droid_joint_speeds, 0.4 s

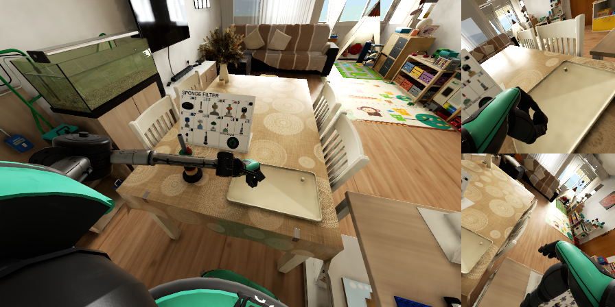R joints 8 111 18 112 101 -69 29, 444 -352 475, 0 0 -100, 100 0 0, 96, tips 15 -12 123, 21 106 124, 4 106 125, -13 107 122, -28 104 102. L joints 60 53 -88 112 28 -46 73, 465 94 88, 1 -22 -98, -98 18 -5, 10, tips 15 -30 124, 15 -64 125, 7 -45 63, -10 -41 57, -22 -41 51. Torso joints 313. Base. Head 23 42. Camera 103 32 611, 64 29 -71, 39 -92 -2

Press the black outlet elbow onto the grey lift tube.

[0.00, 0.00, 0.00, 0.00, 0.00, 0.00, 0.00, 0.00, 0.000, 0.000, 0.000, 0.000, 0.000, 0.000, 0.000, 0.000, 0.000, 0.000, 0.000, 0.000, 0.000, 0.000, 0.000, -0.03, 0.31, 0.23, 0.38, -0.07, -0.52, 0.50, 1.00, 0.000, 0.000, 0.000, 0.000, 0.000, 0.000, 0.000, 0.000, 0.000, -0.001, -0.003, -0.002, 0.000, 0.000, 0.000, 0.001, 0.000, 0.000, 0.000, 0.00, 0.00]
